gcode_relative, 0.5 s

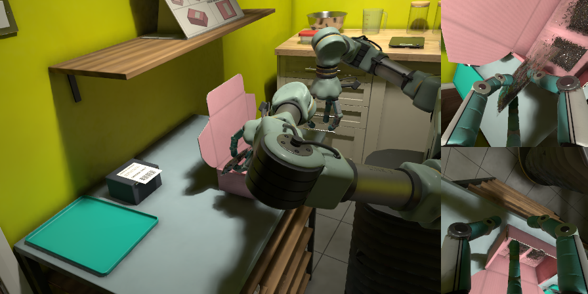R 384 -139 943, 0 0 -100, 1 100 0, 47, tips 0 -32 146, 27 16 146, -27 16 146. L 534 145 950, 66 -11 -74, -44 -86 -26, 33, tips 0 30 146, 9 -5 148, -27 -18 146. Base. Camera 159 848 1413, 46 -75 -48, -87 -48 -8

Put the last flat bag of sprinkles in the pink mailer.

T1 G91 G1 X0.1 Y-0.8 Z-0.1 A0.0 B0.0 C0.0 S46.6
T2 G91 G1 X14.4 Y-84.9 Z-20.5 A0.0 B-0.2 C-0.2 S18.7
